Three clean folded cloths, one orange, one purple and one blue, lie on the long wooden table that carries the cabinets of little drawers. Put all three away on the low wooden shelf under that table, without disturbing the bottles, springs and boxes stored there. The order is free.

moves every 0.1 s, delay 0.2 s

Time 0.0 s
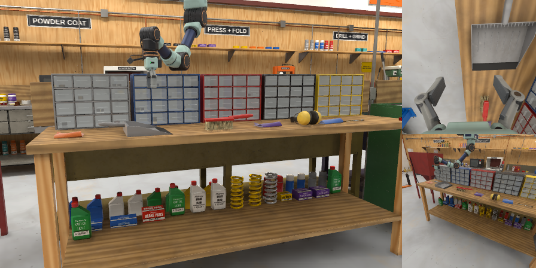C509 R442503607500600500468500595096e468469675

hold
B500503500
B500510500
B500519500
B500530500
B500539500
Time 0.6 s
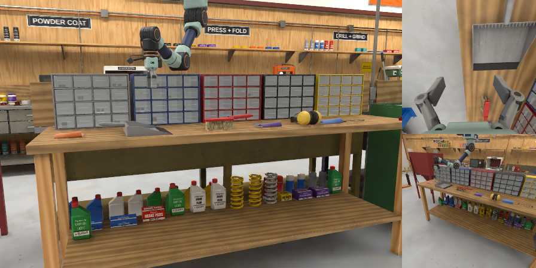C509 R443503604500600500468500595096e470469671

B500548500
B500554500
B500560500
B500565500
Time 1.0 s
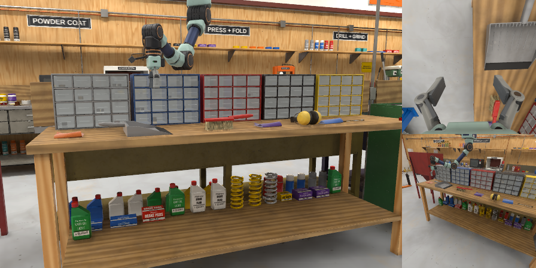C509 R450503583500600500468500595096e476469654

B500569500
B500569500
B500571500
B499571500
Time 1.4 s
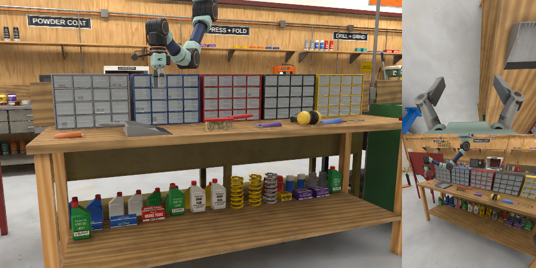C509 R458503559500600500468500595096e485469627

B499566500
B500564500
B500558500
B500551500
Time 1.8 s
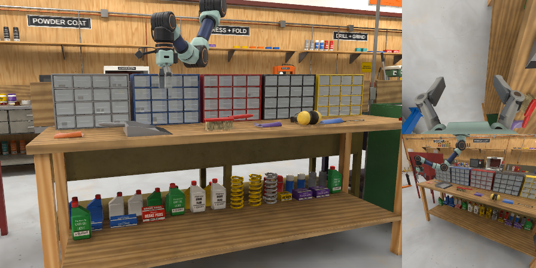C509 R468503531500600500468500595096e494469599

B500543500
B500535500
B500526500
B500517500
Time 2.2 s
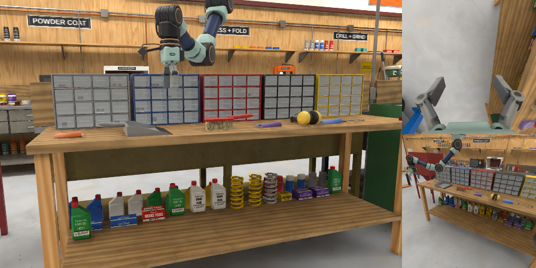C509 R474503513500600500468500595096e500469581

hold
hold
hold
hold
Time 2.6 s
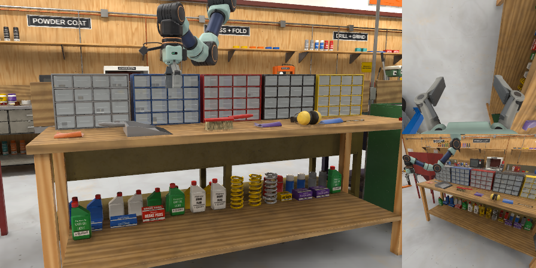C509 R475503509500600500468500595096e502469577

hold
R484498500500504502500
R467495501500508503500
R451491504500512505500
R444488508500515506500
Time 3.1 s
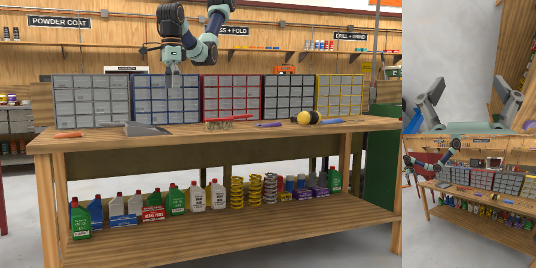C509 R471503510498600500472499596096e499467576

R438487512500516507500
R436487516500516507500
R435486519500515508500
R436485522501515508500
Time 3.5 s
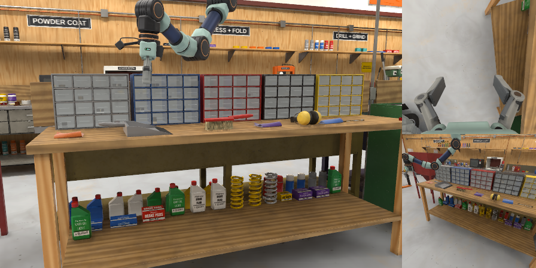C509 R447498513491600501493498600096e488462576

R437484525501515507500
R439483527501515507500
R441482531502514508500
R443482536502514507500
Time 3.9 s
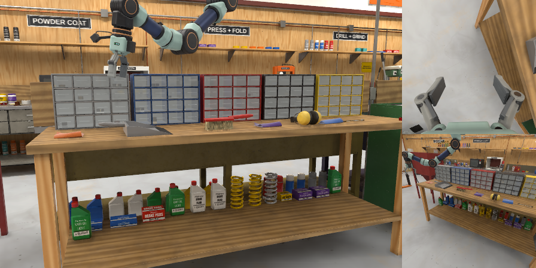C509 R417491525481598506517497598096e476454577

R445482539502514507500
R447481541502514507500
R451481542502513507500
R453482545503513507500
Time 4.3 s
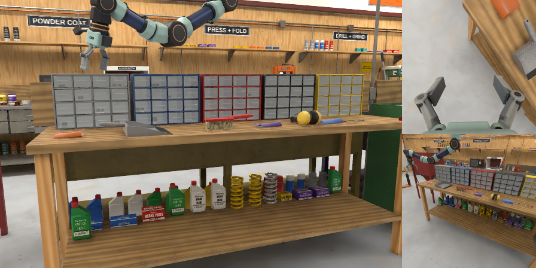C509 R397484538475596513535497594096e465446581

R454482548503513507500
R455481548503512507500
R458479551503512506500
R461477554504512506500
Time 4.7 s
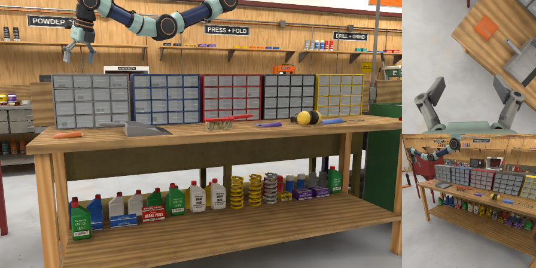C509 R377477558470593521552498585096e455439588

R465478556504512506500
R468480556504512506500
R473481554504511506500
R478482549504510505500
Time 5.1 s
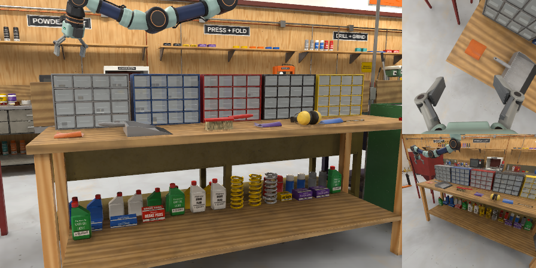C509 R361468581467589531567498574096e447430597

R484485540503508504500
R489489528502505503500
R495494514
hold
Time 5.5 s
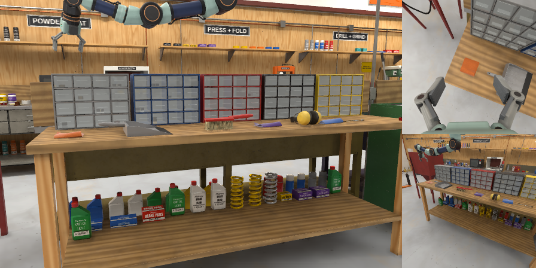C509 R352461601466585540577500564096e442425603

R500500500
hold
hold
R500502500500501500500
R500506500e500504500
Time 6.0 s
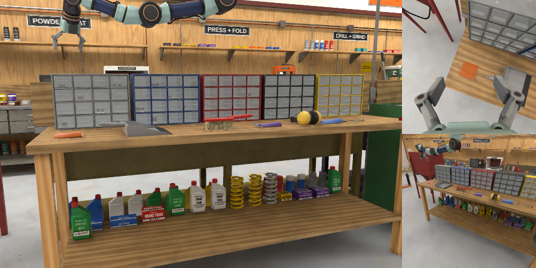C509 R351460602466585540577500564096e442425604

R500509500e500510500
R501513500e500515500
R500516500e500517500
R500521500e500520500
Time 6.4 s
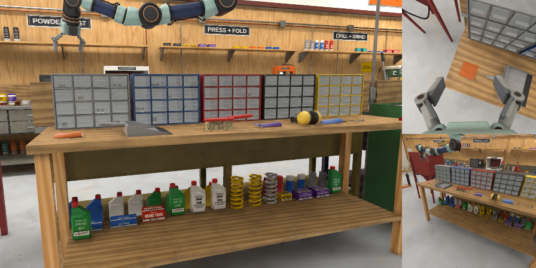C509 R352463602466585541577500563096e442428604

R500523500e500522500
R500526500e501524500
R500527500e501524500
R500524500e500523500
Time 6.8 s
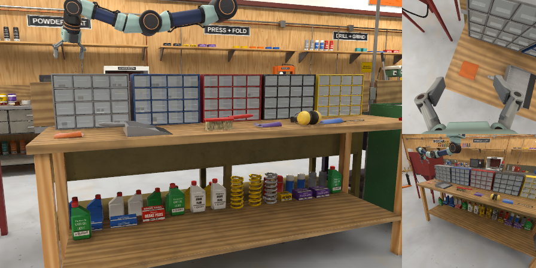C509 R352473602466585541577500563096e442437604

R500522500e500522500
R500520500e500521500
R500520500e500521500
R500520500e500521500
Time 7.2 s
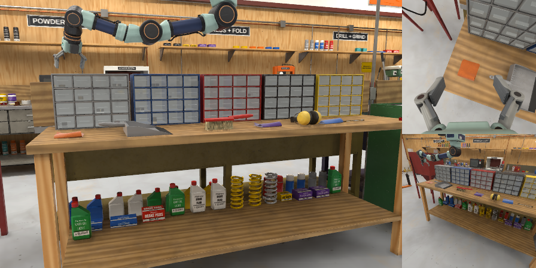C509 R352482602466585541577500563096e442447604

R500521500e500520500
R500520500e500520500
R500519500e500520500
R500520500e500520500
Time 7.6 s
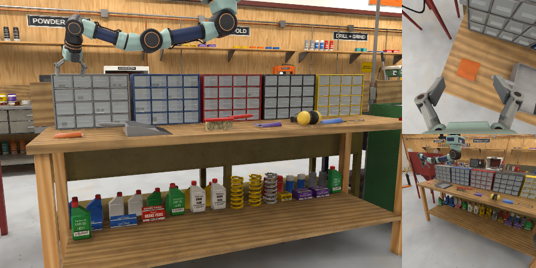C509 R352491602466585541577500563096e442455604

R500520500e500519500
R500517500e500518500
R500518500e500519500
R500519500e500519500
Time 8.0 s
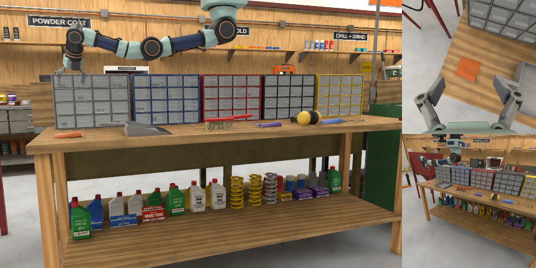C509 R352499602466585541577500563096e442464604

R500519500e500518500
R499518500e500518500
R500521500e500521500
R500521500e500521500
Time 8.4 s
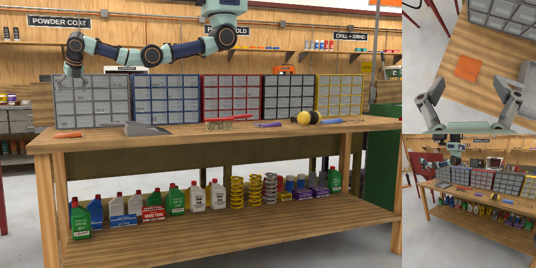C509 R352507602466585541577500563096e442471604

R500519500e500520500
R500520500e500521500
R500520500e500520500
R500521500e500521500
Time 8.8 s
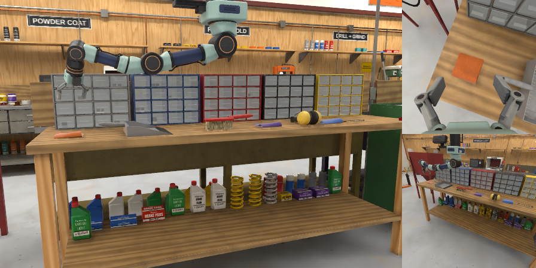C509 R352516602466585541577500563096e442480604

R500520500e500521500
R500522500e500521500
R500520500e500520500
R500520500e500521500
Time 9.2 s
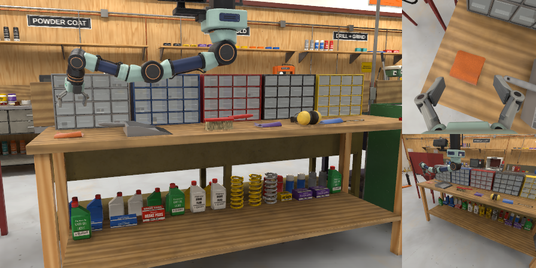C509 R352525602466585541577500563096e442489604

R500520500e500521500
R500521500e500521500
R500522500e500521500
R500520500e500520500
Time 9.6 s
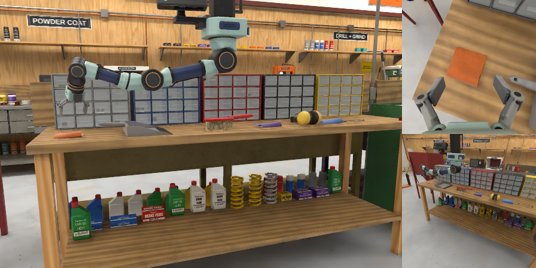C509 R352533602466585541577500563096e442498604

R500517500e500519500
R500513500e499518500
R500509500e499512500
R500506500e500507500
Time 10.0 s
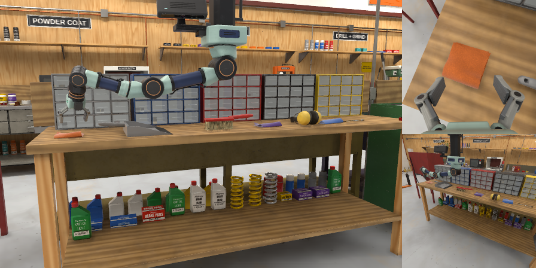C509 R352541602466585541577500564096e442506604

hold
R500502500
hold
hold
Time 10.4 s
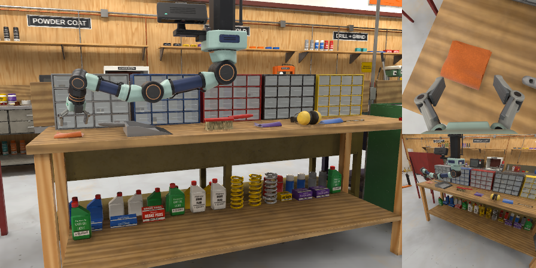C509 R351543602466585541577500564096e442508604

hold
R493510508500500502500
R487520515499501503500
R488524515499501503500
R492523509499500503500
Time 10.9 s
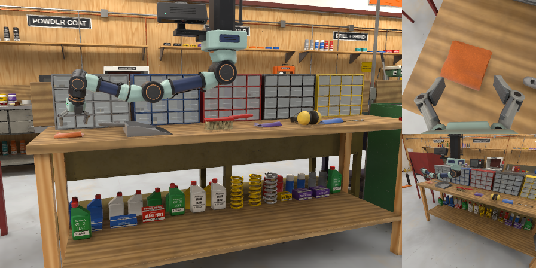C509 R350546604465584541577501563096e441508605

R496519503
R498515501
R499510500
R500508499
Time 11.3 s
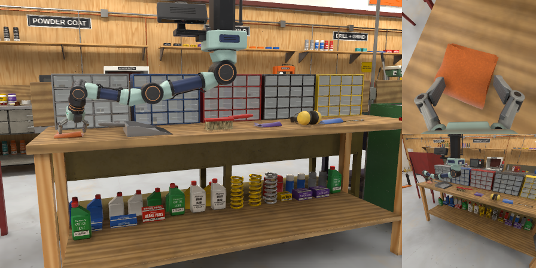C509 R347555608463584540578504563096e441509607

R501506500
hold
hold
hold
